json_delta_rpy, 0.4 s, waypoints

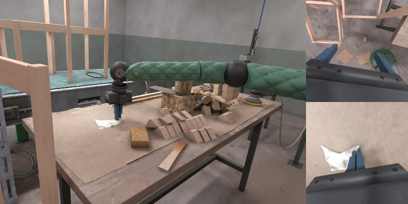R 963 176 763, 0 2 -100, -14 -99 -2, 2. L 558 735 951, 0 0 -100, 0 -100 0, 110. Camera 260 684 1125, 66 -69 -31, -70 -71 8

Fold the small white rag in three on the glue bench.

{"right": {"position": {"x": 0.5, "y": 1.6, "z": -2.5}, "rotation": {"roll": -0.4, "pitch": 0.0, "yaw": 0.0}, "grip": 0.06}, "left": {"position": {"x": 0.3, "y": -0.2, "z": -0.5}}}
